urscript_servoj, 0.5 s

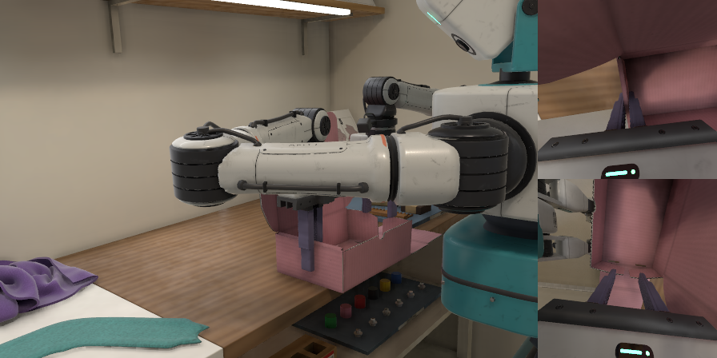R joints 93 38 -79 118 98 -100 -8, 371 -128 88, 1 0 -100, 100 -2 1, 53. L joints 90 37 -85 119 92 -95 80, 372 120 40, 1 1 -100, -3 -100 -1, 9. Torso joints 307. Base. Camera -168 806 380, 67 -72 -20, -74 -67 -4
servoj([1.6278, 0.6664, -1.3781, 2.0658, 1.7116, -1.7434, -0.1311]) # right
rq_move(150) # right
servoj([1.5721, 0.6447, -1.4824, 2.0701, 1.6105, -1.6549, 1.3983]) # left
rq_move(238) # left
set_torso([0.307])
set_base([0.000, 0.000, 0.0000])

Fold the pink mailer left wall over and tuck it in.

servoj([1.6225, 0.6659, -1.3844, 2.0636, 1.7085, -1.7418, -0.1339]) # right
rq_move(149) # right
servoj([1.5590, 0.6346, -1.5038, 2.0664, 1.5877, -1.6522, 1.4073]) # left
rq_move(242) # left
set_torso([0.306])
set_base([0.000, 0.000, 0.0001])
